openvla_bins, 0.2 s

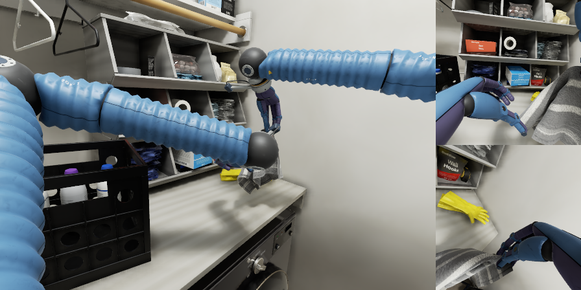R 175 -52 769, 12 98 13, 57 -18 80, 1, tips 11 29 145, 24 44 143, 3 46 143, -11 42 138. L 75 68 725, 28 46 85, 85 30 -44, 54, tips 15 -7 144, 23 -76 142, 6 -76 142, -10 -77 138. Camera 432, 5 -97 -24

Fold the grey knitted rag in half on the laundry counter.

129 129 127 128 132 129 0 128 128 128 128 128 128 128 128 128 128 128 128 129 128 128 130 128 128 117 128 128 128 128 128 128 128 128 128 128 128 128
